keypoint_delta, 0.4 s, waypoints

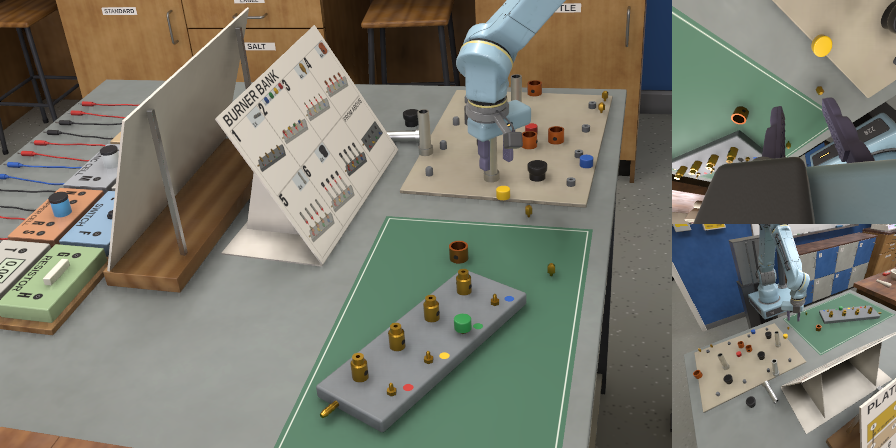R 174 745 1384, -2 100 3, 86 0 50, 39. Base. Camera 860, -6 52 85, 99 11 0

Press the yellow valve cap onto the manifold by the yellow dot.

R513539553501500501501500500 B500500500
